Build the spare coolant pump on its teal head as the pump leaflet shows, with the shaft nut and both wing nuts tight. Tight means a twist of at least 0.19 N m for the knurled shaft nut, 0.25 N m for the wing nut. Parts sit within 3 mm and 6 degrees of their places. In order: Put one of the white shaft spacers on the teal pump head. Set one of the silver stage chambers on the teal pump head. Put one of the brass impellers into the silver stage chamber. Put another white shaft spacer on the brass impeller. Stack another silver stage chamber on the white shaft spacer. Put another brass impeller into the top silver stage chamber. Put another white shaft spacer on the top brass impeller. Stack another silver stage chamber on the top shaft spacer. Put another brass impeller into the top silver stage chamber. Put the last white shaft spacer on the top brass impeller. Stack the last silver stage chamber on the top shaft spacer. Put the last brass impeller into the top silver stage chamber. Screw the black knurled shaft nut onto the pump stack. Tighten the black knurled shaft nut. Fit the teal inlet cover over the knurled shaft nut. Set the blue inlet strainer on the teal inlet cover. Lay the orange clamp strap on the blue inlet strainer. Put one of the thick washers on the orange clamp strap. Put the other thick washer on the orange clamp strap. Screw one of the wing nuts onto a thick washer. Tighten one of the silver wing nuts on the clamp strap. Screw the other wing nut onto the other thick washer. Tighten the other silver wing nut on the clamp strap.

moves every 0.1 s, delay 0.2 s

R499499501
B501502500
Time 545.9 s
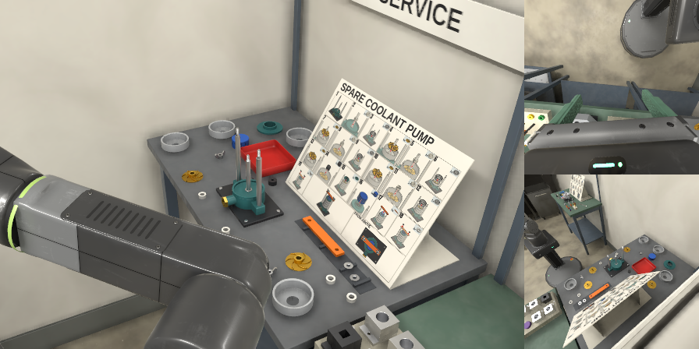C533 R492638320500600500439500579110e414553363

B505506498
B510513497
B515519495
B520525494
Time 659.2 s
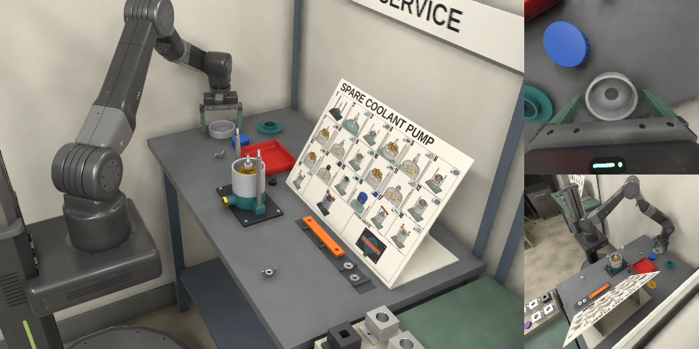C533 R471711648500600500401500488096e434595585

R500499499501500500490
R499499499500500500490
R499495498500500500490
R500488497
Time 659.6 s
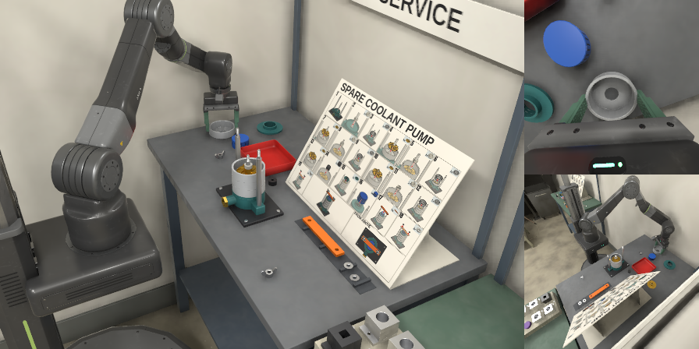C533 R471711648500600500401500488086e434595585

R502478489
R503470477
R503466466
R501467459
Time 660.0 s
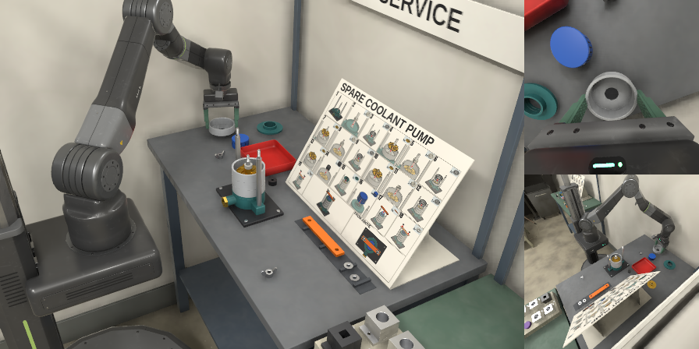C533 R472705645500600500401500488086e433588580

R499470456
R497471454
R494473452
R491474451
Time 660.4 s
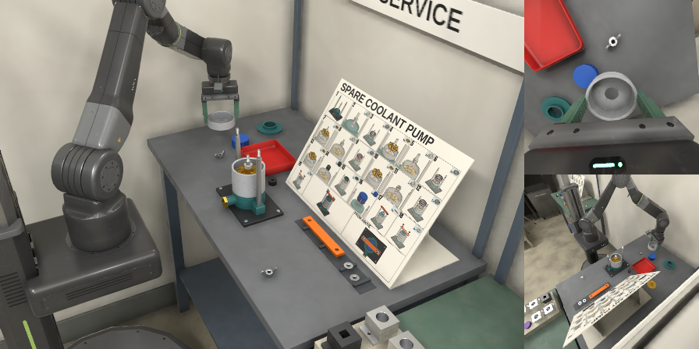C533 R472692627500600501401500488086e431574564

R489476450
R489477450499500500500
R490478451
R490478451
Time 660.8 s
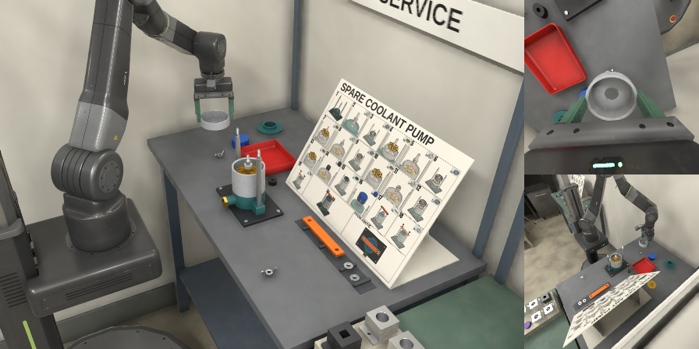C533 R468681606500600501401500488086e425562546

R490478449
R491479449
R492480449
R493481449
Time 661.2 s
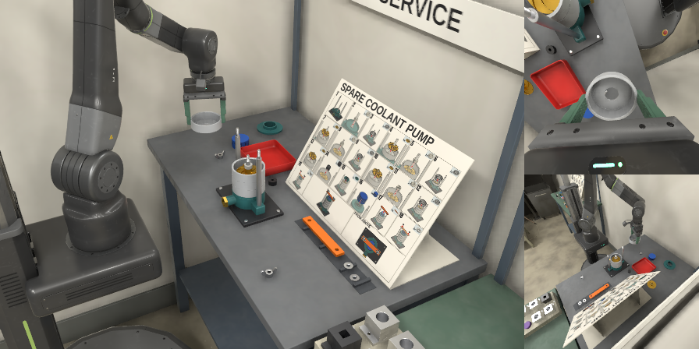C533 R464672585500600500401500488086e418554526

R499482448
R507483448
R519487452
R532492460
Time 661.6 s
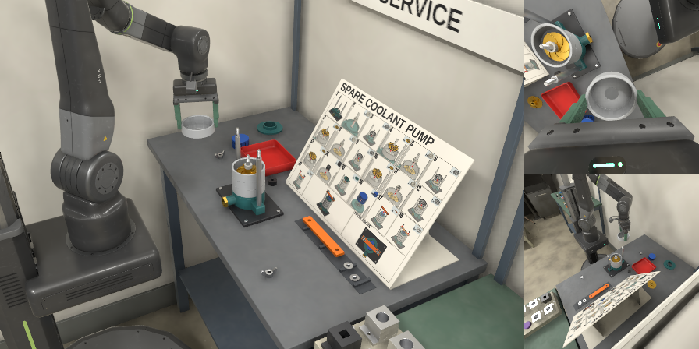C533 R462664563500600501401500488086e410550507

R544497472
R552502483
R554508493
R551515500
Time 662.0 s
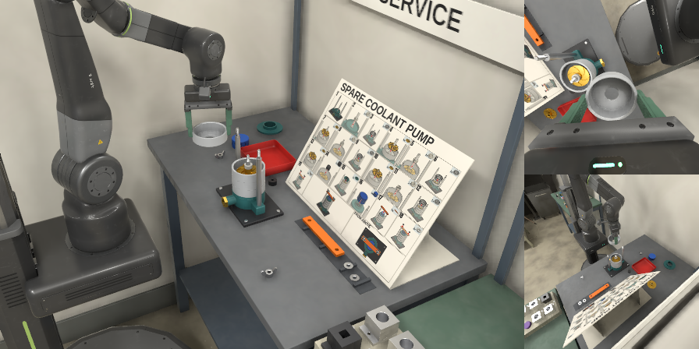C533 R477661548499600501401499488086e414551509

R539521503
R521525503
R507522502
R501514501
